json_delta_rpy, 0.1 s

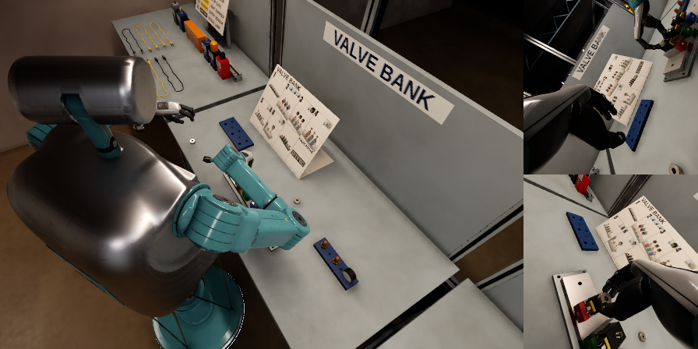R 405 -61 108, 0 1 -100, 100 2 0, 19, tips 14 29 125, 24 63 126, 7 63 125. L 480 259 173, 50 -19 -84, -45 78 -44, 35, tips 15 -22 124, 24 -71 125, 7 -72 126. Base. Camera -153 -455 977, 53 30 -79, 50 -87 0

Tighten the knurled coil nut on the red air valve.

{"right": {"position": {"x": 0.3, "y": 0.2, "z": -0.3}, "rotation": {"roll": -0.1, "pitch": -0.1, "yaw": 10.0}, "grip": 0.23}}
